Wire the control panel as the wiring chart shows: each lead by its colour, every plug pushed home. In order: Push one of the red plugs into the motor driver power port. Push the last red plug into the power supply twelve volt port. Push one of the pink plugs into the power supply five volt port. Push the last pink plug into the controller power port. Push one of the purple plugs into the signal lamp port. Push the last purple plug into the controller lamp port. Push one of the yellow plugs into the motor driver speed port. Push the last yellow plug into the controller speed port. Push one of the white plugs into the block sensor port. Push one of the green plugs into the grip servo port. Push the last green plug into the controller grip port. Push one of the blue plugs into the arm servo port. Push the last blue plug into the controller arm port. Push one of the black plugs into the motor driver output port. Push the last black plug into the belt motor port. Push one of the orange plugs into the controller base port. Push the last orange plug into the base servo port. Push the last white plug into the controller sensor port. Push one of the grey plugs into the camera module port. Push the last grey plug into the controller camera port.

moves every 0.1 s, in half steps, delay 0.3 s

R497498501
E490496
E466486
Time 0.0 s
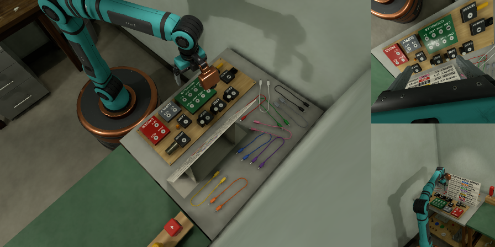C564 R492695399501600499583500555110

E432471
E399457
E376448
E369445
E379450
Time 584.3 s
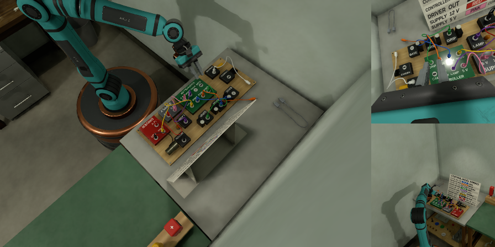C564 R501719417544579457422510438019

R547486507528530489500
R548488507528530490500
R548488506526530490500
R549486506528530489503
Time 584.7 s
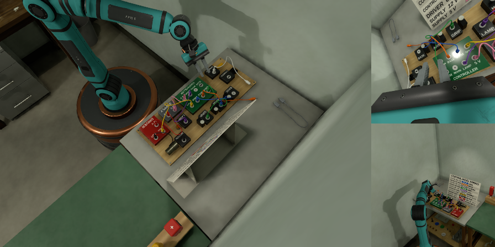C564 R509716418542583463413525457023

R549486505526530489500
R548488506527532490496
R548492503526532491500
R548494499527532489500
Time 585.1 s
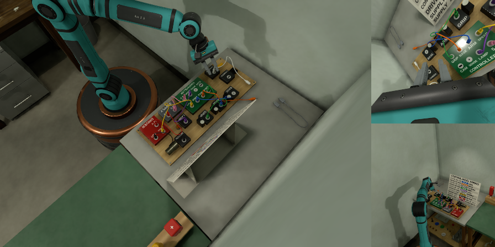C564 R518714419541586470409536480026

R546500496526530491500
R546504495528530491500
R545510491527530491500
R545514490527532491500
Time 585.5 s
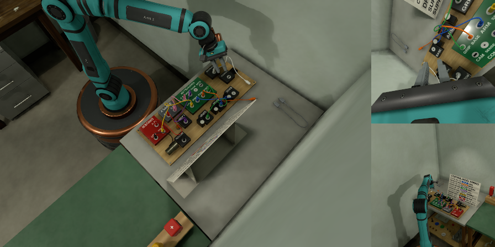C564 R527714420540588477410543506022

R544514487527532491500
R546516487527532493500
R546514485527530493500
R546514488528530493500
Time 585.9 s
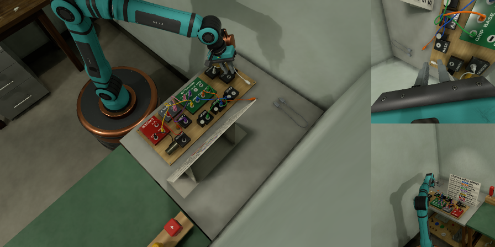C564 R536716418541590484416544531022

R544514488526532494500
R545516488527532494500
R544516488528532493500
R543516488527532494500
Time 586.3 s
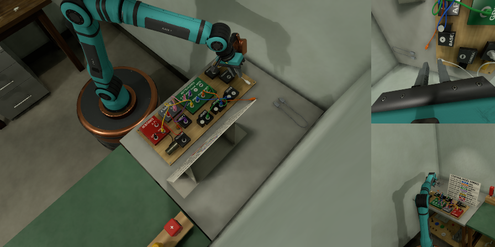C564 R545719416542590492426539554022

R538516489527530495500
R535520490528530495500
R528522489529530494500
R524526490529532496500
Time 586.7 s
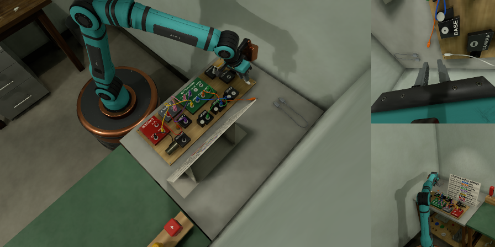C564 R553723413544590499441530575022

R520528489528530496500
R519528489526530498500
R516528488523526497500
R516530487520522497500
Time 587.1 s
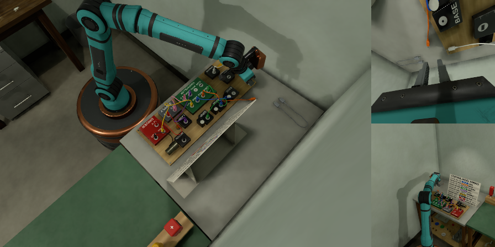C564 R559728411546588506457516589022

R515530488516516497500
R514530488511510499500
R515530490
R513528489502502501500
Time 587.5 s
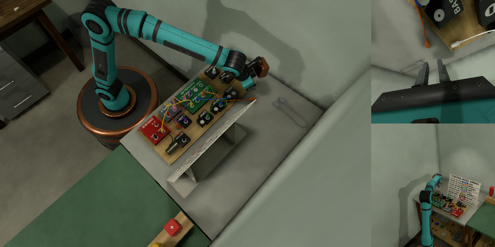C564 R562733409549587511471504596022

R508526492
R506524493
R503522497
R500518498
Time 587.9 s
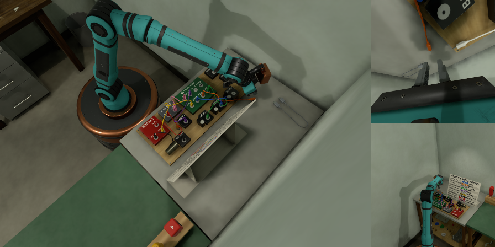C564 R566740407549586513476500597022

R498514500
R498510500
R498506500
R498502501
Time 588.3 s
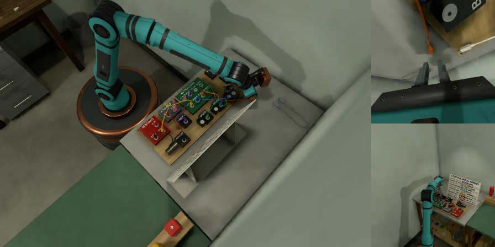C564 R566744406549586513476499597022

R498500501
hold
hold
hold
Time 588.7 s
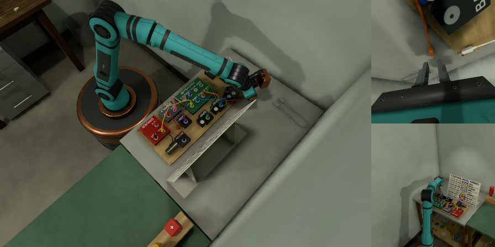C564 R567746406549586513476499597022

R498500500
R498508500500502498500
R498518500
R498526500500504500500
R500530500
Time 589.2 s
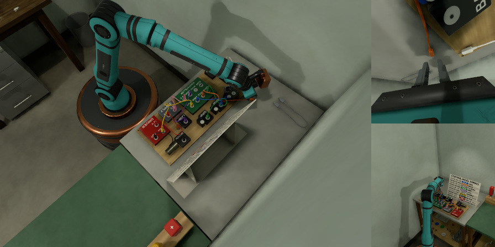C564 R567746406549586513476500597022

R500528502498504500500
R498524502
R498516502
R498512500500500500500
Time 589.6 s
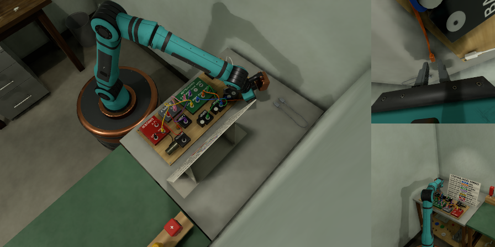C564 R567752406550586512478499597022

R498506500
R498502500
hold
R498496500500500500478
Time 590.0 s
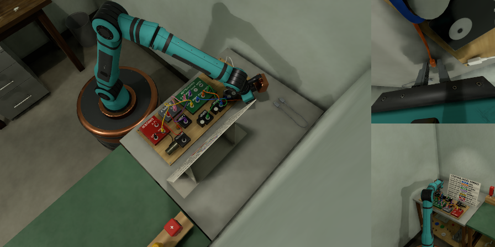C564 R567755406550586511479500598022

hold
hold
hold
hold
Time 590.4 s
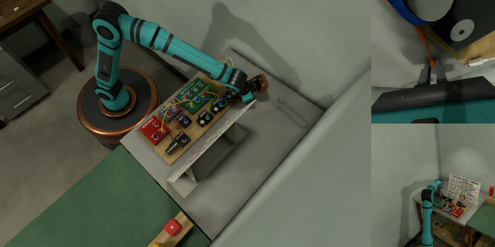C564 R567756406550586511478500598011

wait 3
R498494502
R498492502
R498490502
R498486500
R496484499500498500500
R496480499498496502500
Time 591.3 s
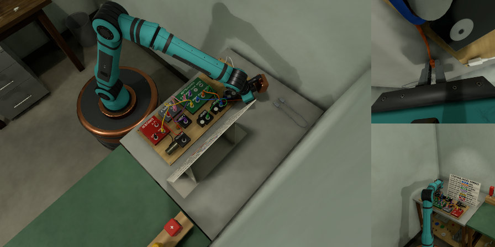C564 R567755406550586511478500598011

R496478501495492505500
R495478503493488511500
R494478501490484514500
R492478500487480519500
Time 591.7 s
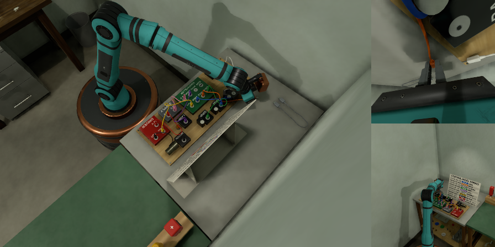C564 R567753406550586511477500597011

R492478498484476520500
R490476499482474523500
R488476498481472523500
R486474498481474524500
